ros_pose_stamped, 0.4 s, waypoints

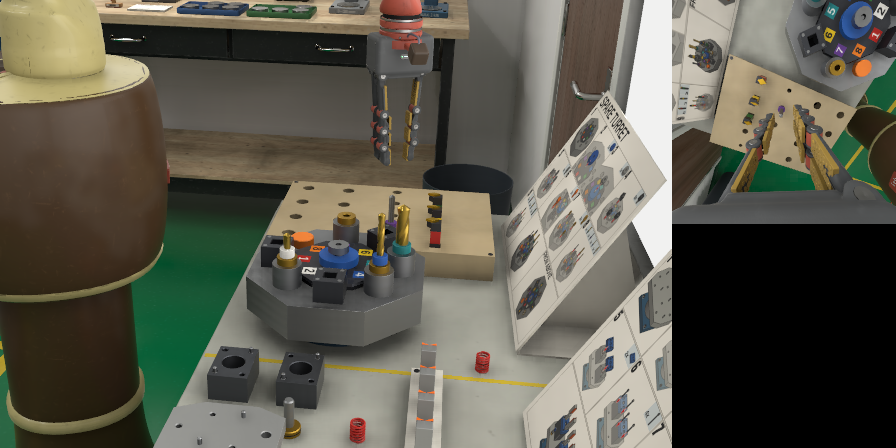R 543 -247 150, 0 -1 -100, -100 -4 0, 30. Base. Camera 119 -1421 572, 25 88 -41, 97 -26 2
pose: {position: {x: 0.5427, y: -0.2466, z: 0.1505}, orientation: {x: 0.721, y: -0.693, z: 0.005, w: 0.003}}
gripper: {position: 0.0304}
base: {forward: 0.0000, left: 0.0000, turn_left: 0.000}

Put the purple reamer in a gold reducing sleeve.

pose: {position: {x: 0.5504, y: -0.2213, z: 0.0997}, orientation: {x: 0.721, y: -0.693, z: 0.002, w: -0.002}}
base: {forward: 0.0000, left: 0.0001, turn_left: 0.000}
